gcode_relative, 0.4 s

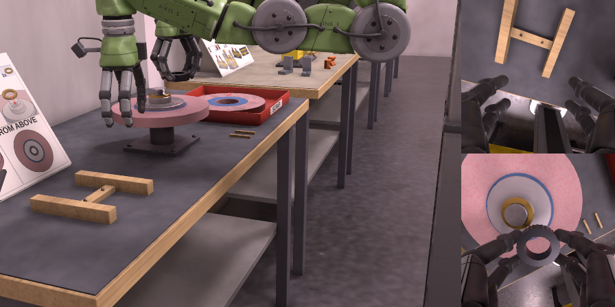R 571 -8 194, -1 -1 -100, -52 -85 1, 41, tips 19 -28 146, 18 29 146, -18 28 146, -18 -28 146. L 514 327 180, 0 0 -100, 29 -96 0, 80, tips 18 48 147, 18 -48 147, -18 -48 147, -18 48 147. Base. Camera -48 1185 439, 35 -88 -33, -93 -37 -2

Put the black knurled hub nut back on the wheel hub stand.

T1 G91 G1 X22.7 Y4.6 Z-0.3 A0.2 B-0.1 C16.8 S26.1
T1 M100 (index) 0.0 0.0 -1.0
T2 G91 G1 X0.0 Y0.0 Z0.0 A0.0 B0.0 C0.0 S79.5
